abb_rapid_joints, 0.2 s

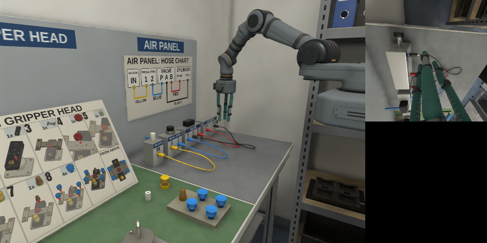R joints 8 3 54 84 -13 47 9, 645 -107 96, 1 0 -100, -54 -84 0, 36. Torso joints 877. Base. Camera -39 897 394, 68 -69 -26, -71 -70 0
MoveAbsJ [8.3,2.7,54.4,84.3,-12.6,47.4,9.2], vmax, fine, tool0;
g_MoveTo 36.0;
Set_torso [877.4];
Set_base [0.0,0.0,0.0];

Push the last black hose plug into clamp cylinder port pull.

MoveAbsJ [9.0,4.0,44.4,98.2,-11.7,43.5,8.9], vmax, fine, tool0;
g_MoveTo 75.9;
